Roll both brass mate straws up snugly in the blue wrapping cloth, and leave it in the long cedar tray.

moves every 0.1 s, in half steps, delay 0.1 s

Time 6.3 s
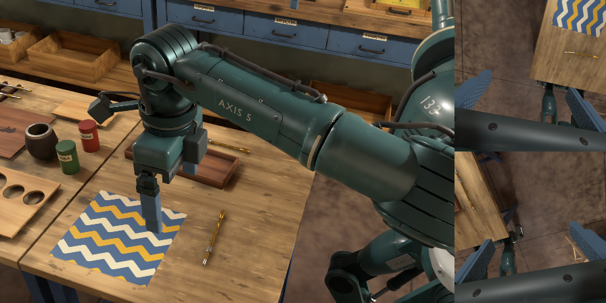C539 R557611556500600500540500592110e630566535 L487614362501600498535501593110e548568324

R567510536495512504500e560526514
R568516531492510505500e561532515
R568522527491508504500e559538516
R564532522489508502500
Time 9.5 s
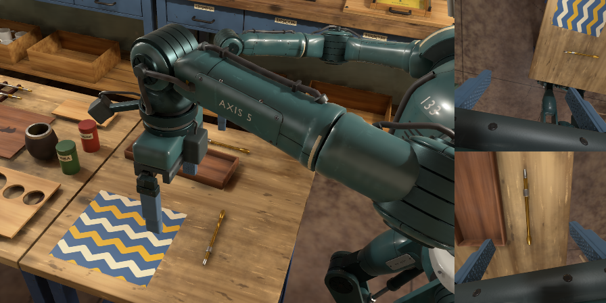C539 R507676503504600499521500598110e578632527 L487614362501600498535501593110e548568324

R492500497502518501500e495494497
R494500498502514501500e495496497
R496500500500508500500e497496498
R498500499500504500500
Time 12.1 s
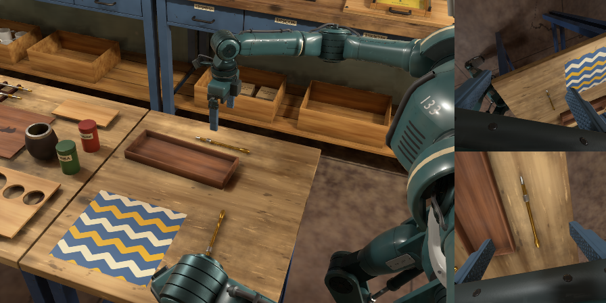C539 R503675502503600500536499593110e577630526 L492661344493593535437469571110e563615295

L517582601508468465500e453592541
L518570613502472463500e444580555
L518558621495476466500e437566566
L518544625489482472500e432552573
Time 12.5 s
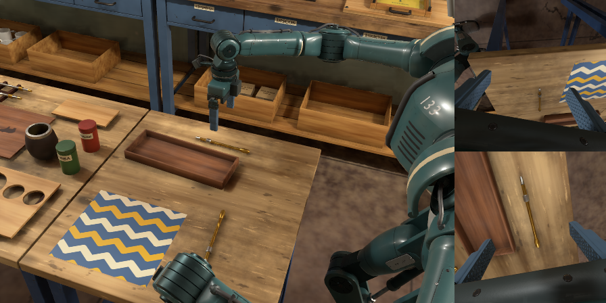C539 R503676502503600500536498593110e577630526 L495678365506591541417482552110e554635303

L518528625483486478500e430538577
L518516621479488484500e431524582
L517504612477488492500e435510584
L517496601477490499500e441498581
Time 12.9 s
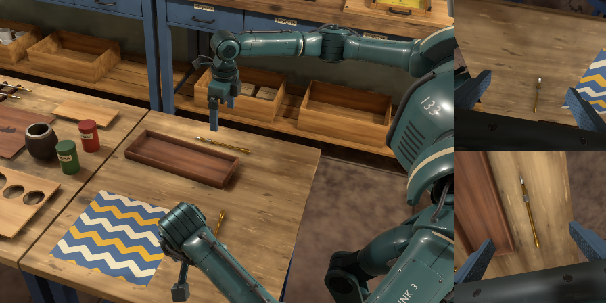C539 R504676502503600500536498593110e577630526 L498684392518593532410502543110e539643319

L514492590476492504500e448490578
L512488579477492507500e454482573
L509484567479492510500e460476567
L508484555480492513500e467476560
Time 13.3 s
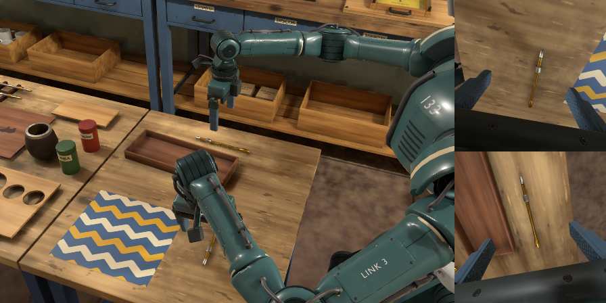C539 R503676502503600500536498593110e577630526 L501683411515598516407508536110e528642336

L505484544484494514500e475478551
L504486535488494511500e482480540
L503490525492496509500e487484532
L503494518493498507500e491488522
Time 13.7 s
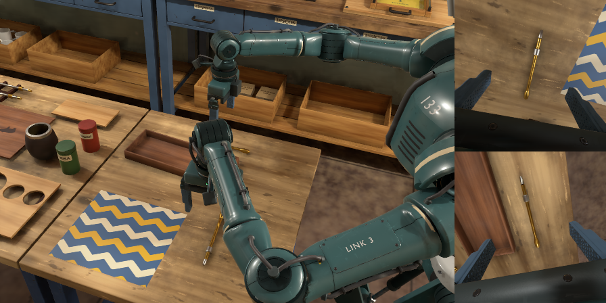C539 R504676502503600500536498593110e577630526 L502681421505600504405503531110e522637347

L501496510
hold
hold
hold
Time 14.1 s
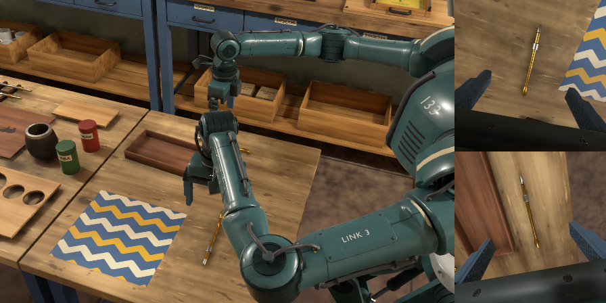C539 R504676502503600500536498593110e577630526 L503680424502600501405501530110e521635350

R502514501500500500483 L500514500500498500483
R502528501500500500465 L500528500500498500465
R502538501 L499538502500500500500
R503536499500500500460 L497536501500502500460
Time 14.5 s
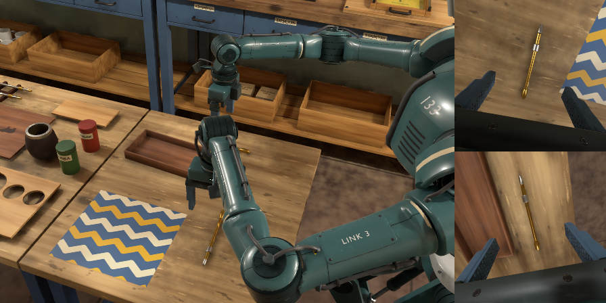C539 R504679502503600500536499593093e577631526 L502683424502600501404501529094e522636350

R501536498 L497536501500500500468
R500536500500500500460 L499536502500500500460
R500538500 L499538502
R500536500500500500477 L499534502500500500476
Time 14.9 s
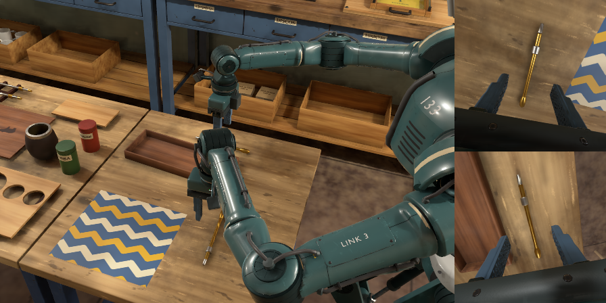C539 R504687502503600500536499593057e578635526 L502691424502600501404502529058e523640350

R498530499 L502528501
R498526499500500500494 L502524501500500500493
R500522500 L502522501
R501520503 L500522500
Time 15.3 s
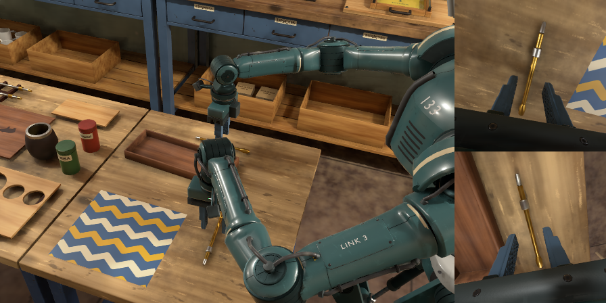C539 R504693502504600500536498593038e578638524 L502697424502600501404502529037e524642351

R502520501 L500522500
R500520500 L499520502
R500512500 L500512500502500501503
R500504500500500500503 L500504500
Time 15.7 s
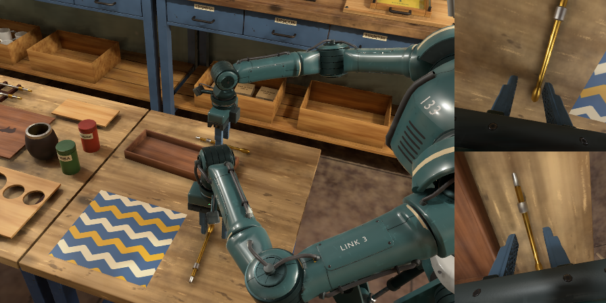C539 R504698502504600500536499593038e578640524 L502701424502600501404502529037e524644351

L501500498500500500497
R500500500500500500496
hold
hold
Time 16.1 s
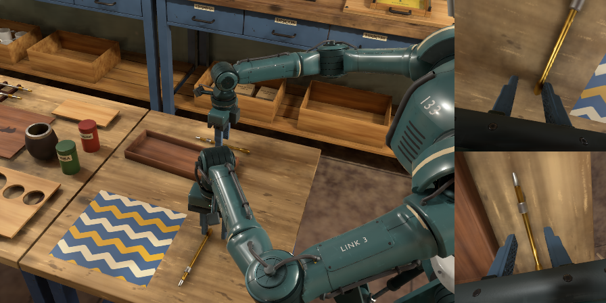C539 R504698502504600500536499593036e578640523 L502701424502600501404501529036e524645351

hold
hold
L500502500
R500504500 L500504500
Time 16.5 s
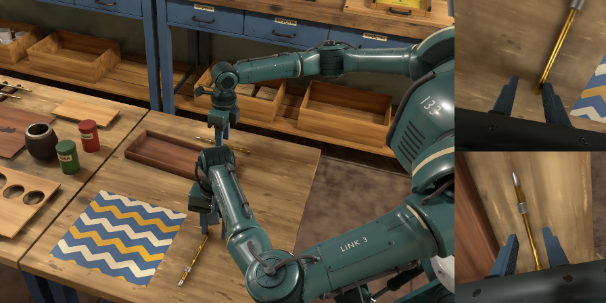C539 R504698502504600500536499593036e578640523 L502701424502600501404501530036e524645351

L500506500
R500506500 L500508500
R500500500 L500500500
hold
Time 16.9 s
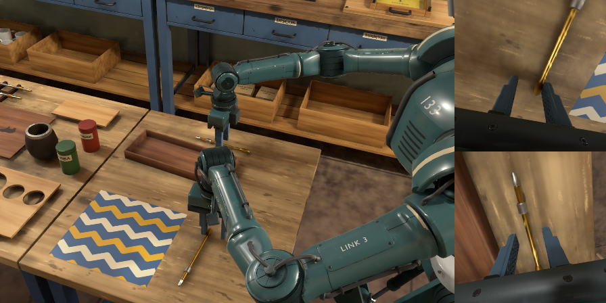C539 R504699502504600500536499593036e578640523 L502702424501600502404501529036e525645351

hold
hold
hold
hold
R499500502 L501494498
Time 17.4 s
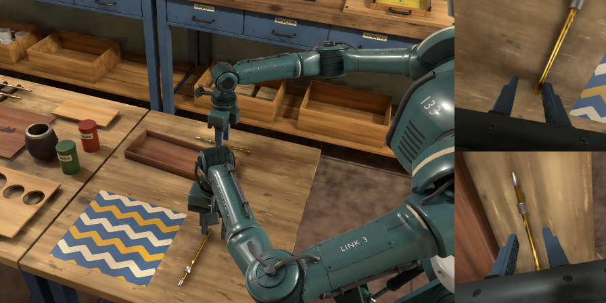C539 R504698502504600500536499593036e578640523 L502702424502600501404501530036e525645351

L500486496
L498482496
L494482494
L486488484500504500500
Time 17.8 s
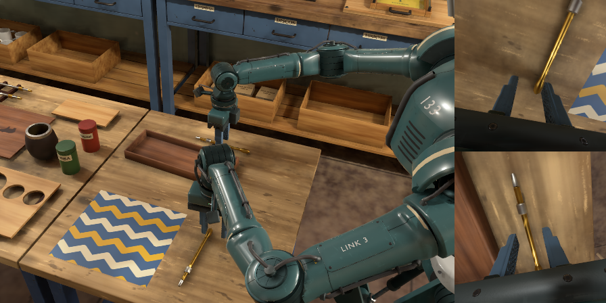C539 R504698503504600500536499593036e578640523 L502699424502600501404501529036e524644350

L479494473500508500500
L475500468500508500500
L475500468500508500500
L475500465500510500500
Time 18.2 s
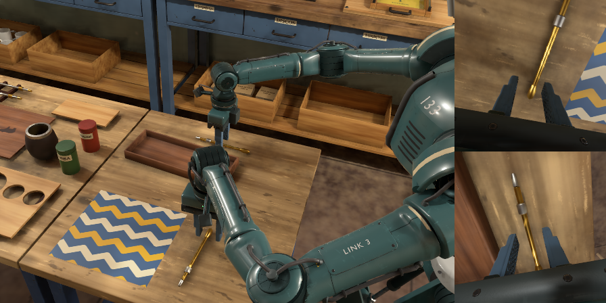C539 R504698502503600500536499593036e578640523 L498698419502600501406501533036e524643347

L478500467500510500500
L483504475
L489510484
R500500500 L493512489
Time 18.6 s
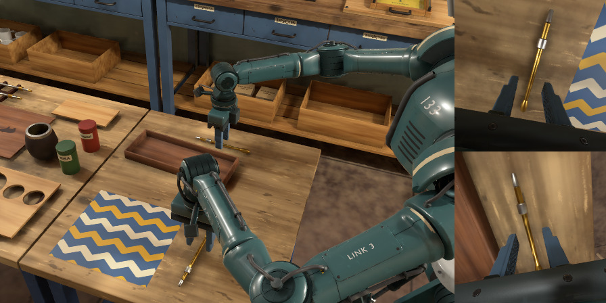C539 R504698502503600500536499593036e578640523 L494698412502600501408501539036e525641343

L493512489
hold
hold
L500500500
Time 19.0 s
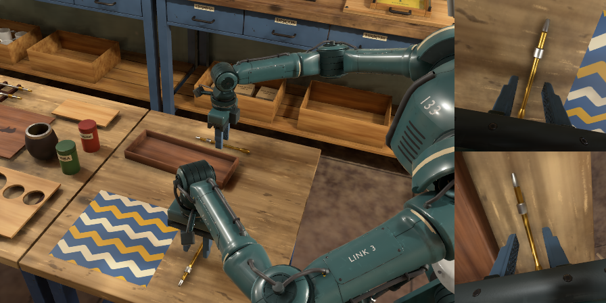C539 R504698502504600500536499593036e578640523 L493700410502600501408501539036e526642342

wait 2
R500502500 L500504500
R500504500 L500508500
R500504500501500503500 L500512500
R500504500 L500512500
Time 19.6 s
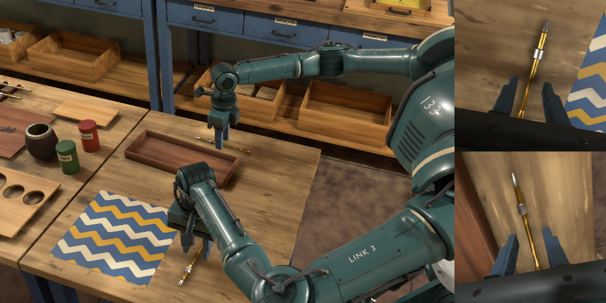C539 R504699502503600500536499593036e578640523 L493701410502600501408501539036e526642342

R502504501 L502510501
R502506501 L500508500
L500508500
R500504500
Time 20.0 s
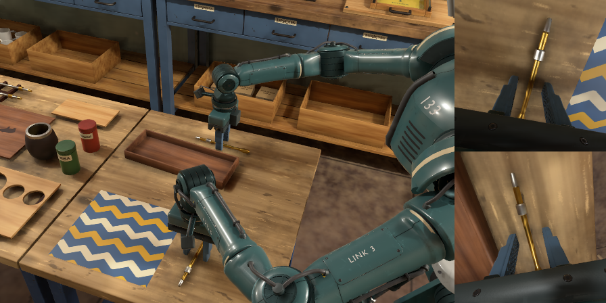C539 R504700503502600501536499593036e579641524 L493703410502600501408501539036e526643342

R500504500 L500504500
R500504500
R500504500 L500504500
L500504500
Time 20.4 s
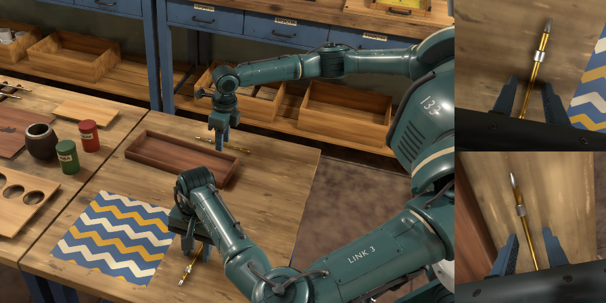C539 R504700503502600500536499593036e579641523 L493704410502600501408501539036e526644342

R500504500
L500502500
R500504500 L500502500
L498504499
R500504500
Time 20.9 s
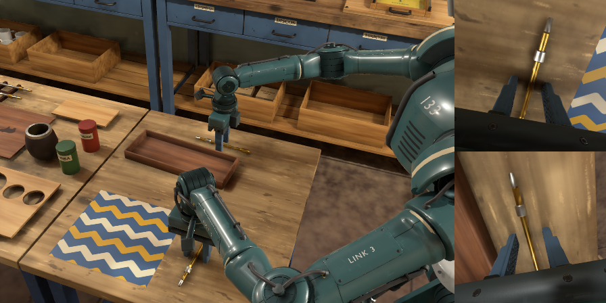C539 R504701503502600501536499593036e578641523 L493705410502600501408501539036e526644342

R500500500 L500500500
hold
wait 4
R499500502 L498500499
R497498501499500497464 L497500498500502500464
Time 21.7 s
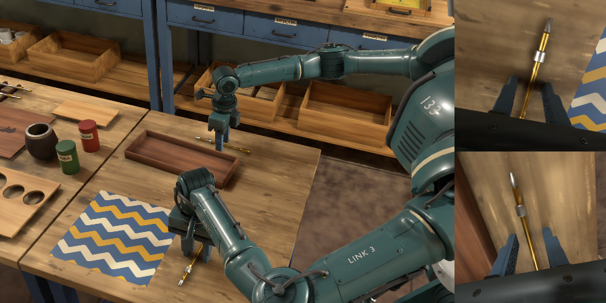C539 R504701503502600500536499593036e579641523 L493705410502600501408501539036e527644342

hold
hold
hold
hold
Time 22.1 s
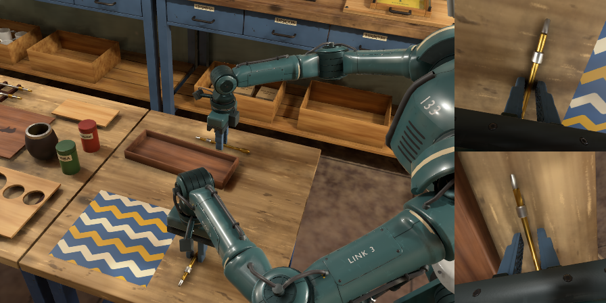C539 R504701503504600500536499593017e578641523 L492705410502600501408501540013e526644342

hold
hold
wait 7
R500496500 L500496500
R500492500 L502492501
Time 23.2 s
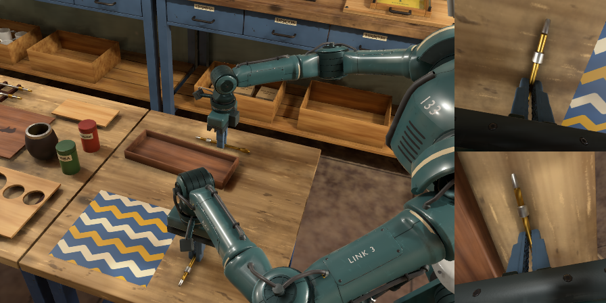C539 R504700503503600500536499593006e578641523 L492705410502600501408501540006e526644342

R500488500 L502488501
R500486500 L500486500
R500486500 L500486500
R501486498 L500486500
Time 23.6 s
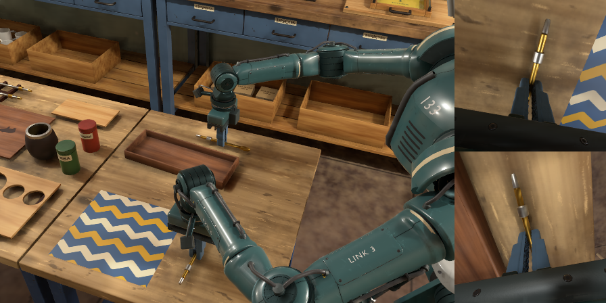C539 R504698503504600500536499593006e578640523 L493703410502600501408501540006e526643342

R501486498 L500486500
R500484500 L499486502500504500500
R500486500 L501486503500512500500
R503486499 L502486501500520500500
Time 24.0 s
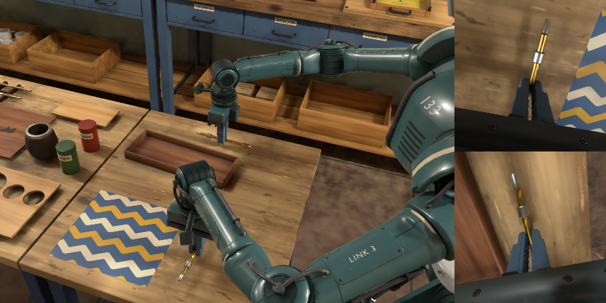C539 R504695503503600500536499593006e578639524 L492700410502600501409501540006e526642342

R504486498 L503486499500526500500
R502484497 L500484500500526500500
R501484498 L500484500500528500500
R501484498 L502484501500528500500
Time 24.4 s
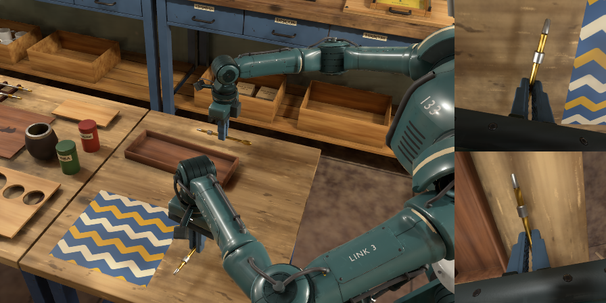C539 R504692502503600500536499593006e578638525 L493697410502600501417501555006e525641342

R503484499 L503484499500528500500
R504484498500498500500 L502484501500530500500
R504484498500492500500 L502484501500530500500
R504484498500484500500 L503484502500530500500
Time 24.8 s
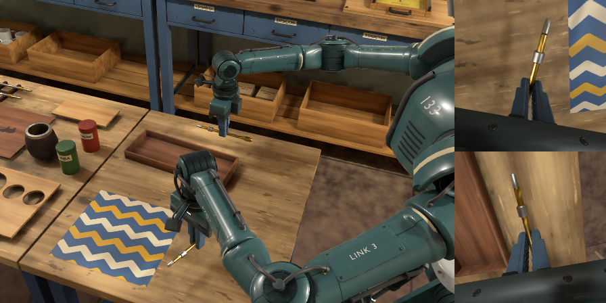C539 R505689502503600500536498593006e579637525 L494693409502600500430501571006e525639341

R504484498500480500500 L504484500500532500500
R505486496500480500500 L504484500500532500500
R505486496500482500500 L503484499500532500500e497484498
R507484497500482500500 L502484501500534500500
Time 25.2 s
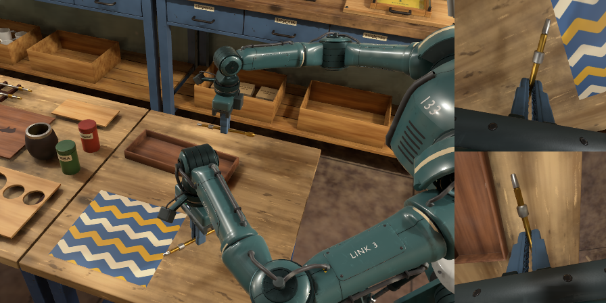C539 R506686501503600501524499597006e579636526 L495690409502600500448501586006e524637341

R507484497500480500500 L503484502500534500500
R507486497500478500500 L506486502498534499500
R507486497500478500500 L504486500500534500500
R508484495500480500500 L506486502500534500500
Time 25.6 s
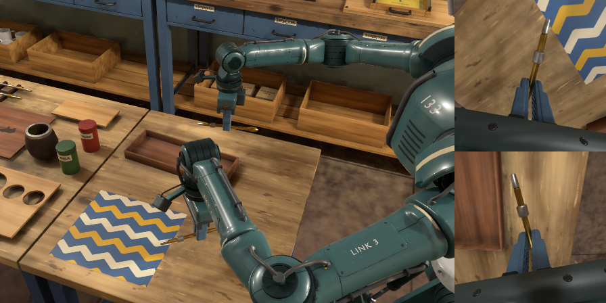C539 R509683501503600501510498600006e580634528 L495687409502600499471501596006e524635341

R509484494500480500500 L506484502500534500500
R510484495500478500500 L505484503500536500500
R510486495498478499500 L503486502500536500500
R510488495498478499500 L503488502500536500500
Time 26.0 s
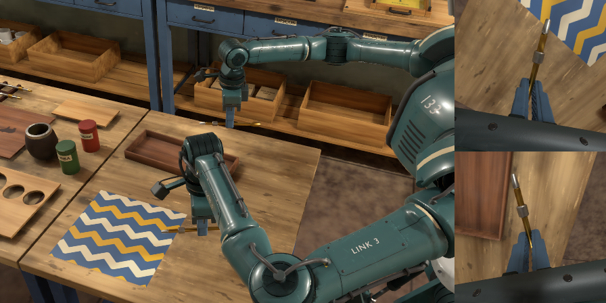C539 R511680500502600502494498600006e581633529 L496684408502600499496501600006e524633340

R509488494501480498500 L506490502500536500500
R510488495501480498500 L508490503500536500500
R511490493500478500500 L508488503500536500500
R513490491500478500500 L508488503500534500500
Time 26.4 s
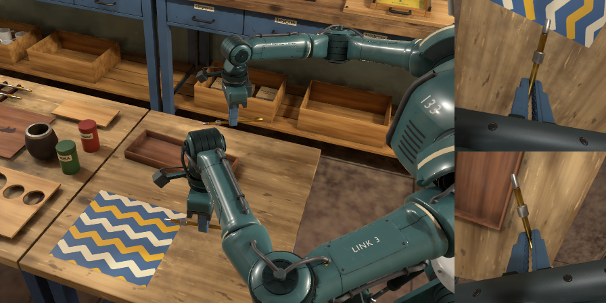C539 R514677499503600502479499598006e581632530 L497681408501600499522501597006e523632340

R511490490500478500500 L508490503500534500500
R510490492500478500500 L508490503500536500500e496488500
R511492493500478500500e506490509 L507492504498536499500e494486501
R513492494500480500500 L507492504498536499500
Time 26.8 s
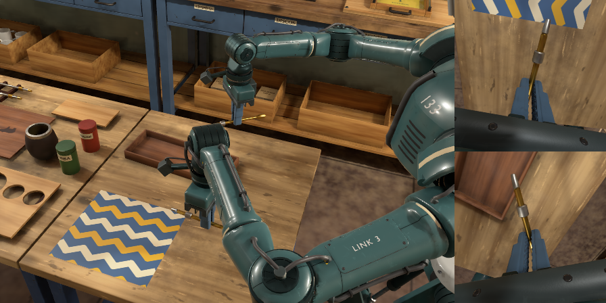C539 R517675497502600503463499593006e583632531 L498679408501600498546501589006e523630340

R514490492500480500500 L507492504500534500500
R514492492500480500500 L508492503500534500500
R513492491500480500500 L508492503500534500500
R513492491498480499500 L510492504500536500500
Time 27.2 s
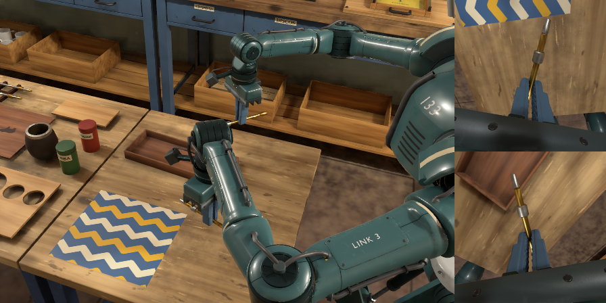C539 R521673496502600503450498586006e584630533 L499677408500600498567502574006e522629340

R514494492498480499500 L510494504500534500500
R515494495500480500500 L508496503500534500500
R516496494500480500500 L508496503500532500500
R515496491500480500500 L508496503500532500500
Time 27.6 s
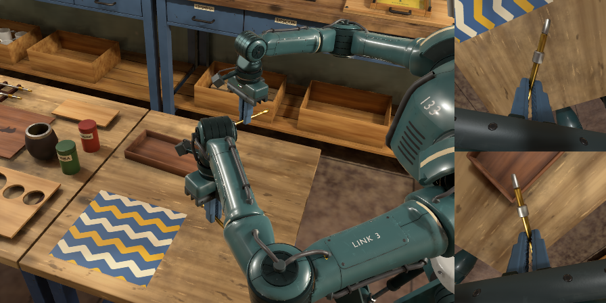C539 R524672496501600503438499578006e586630534 L500676409500600498584501555006e522628340

R515498491500480500500 L510496504500532500500
R515498491500482500500 L510496504500532500500
R515498491500482500500 L510496504500530500500
R516496489500482500500 L507498504500530500500
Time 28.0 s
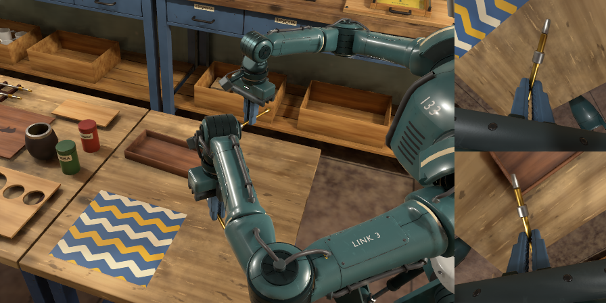C539 R528671494501600503427499568006e587630535 L502675410499600498594502533006e522628340

R515496491500482500500 L507500504500530500500
R515498491500482500500 L510500504500528500500
R515498491501484498500 L511498502500526500500
R515500491501484498500 L511498502500526500500
